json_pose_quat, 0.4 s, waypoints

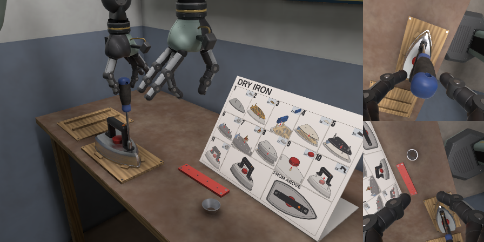R 381 -312 332, 0 0 -100, -90 43 0, 36, tips 0 -28 145, 23 102 130, 0 26 146, -23 102 129. L 428 -33 270, 0 0 -100, -100 -9 0, 46, tips 0 33 144, 23 -99 132, 0 -31 146, -23 -101 130. Base. Camera -107 -692 550, 69 58 -43, 64 -77 -1
{"right": {"position": [0.381, -0.312, 0.332], "rotation": [0.001, -0.536, 0.844, 0.000], "gripper": 0.036, "thumb": [0.000, -0.028, 0.145], "index": [0.023, 0.102, 0.130], "middle": [0.000, 0.026, 0.146], "ring": [-0.023, 0.102, 0.129]}, "left": {"position": [0.428, -0.033, 0.270], "rotation": [0.002, -0.739, 0.674, 0.000], "gripper": 0.046, "thumb": [0.000, 0.033, 0.144], "index": [0.023, -0.099, 0.132], "middle": [0.000, -0.031, 0.146], "ring": [-0.023, -0.101, 0.130]}, "base": [0.000, 0.000, 0.000]}

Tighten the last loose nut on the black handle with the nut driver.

{"right": {"position": [0.381, -0.311, 0.332], "rotation": [0.004, -0.538, 0.843, 0.002], "index": [0.023, 0.102, 0.129], "ring": [-0.023, 0.103, 0.129]}, "left": {"rotation": [-0.001, -0.957, 0.290, 0.001], "gripper": 0.047, "index": [0.023, -0.102, 0.130], "ring": [-0.023, -0.102, 0.130]}, "base": [0.000, -0.001, 0.000]}
